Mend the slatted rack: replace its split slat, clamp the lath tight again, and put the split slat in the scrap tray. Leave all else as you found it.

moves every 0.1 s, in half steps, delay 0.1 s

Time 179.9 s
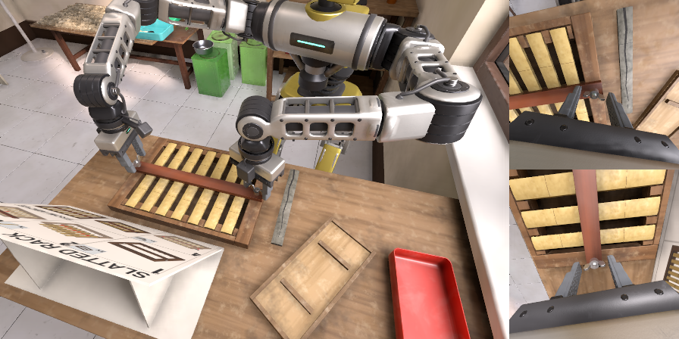C551 R420629361499600500484500401049e429557431 L499629337500600500577500436047e571566330

hold
R500500500500508500500 L500500500500508500500
R501500498500538500500 L500500500500538500500
R501500498500570500500 L500500500500572500500
R501500498498592499500 L500500500500594500500
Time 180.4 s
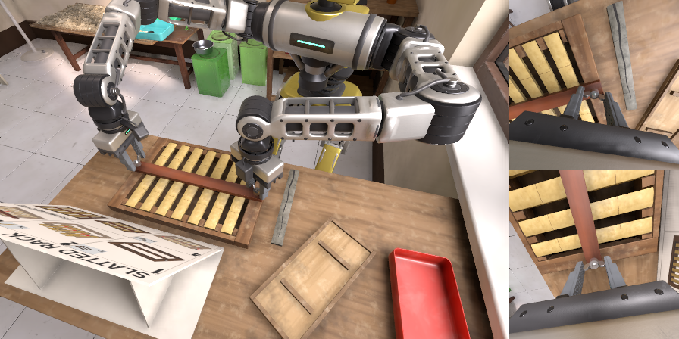C551 R420629361499600501464500407037e429556430 L499629337500600500562500422036e571567330

R501500498497606501500 L500500500500604500500
R500500500497610501500 L500500500500608500500
R500500500497608501500e503490497 L500500500500610500500
R500500500498608499500 L500500500500610500500
R500500500498610499500 L500500500500610500500
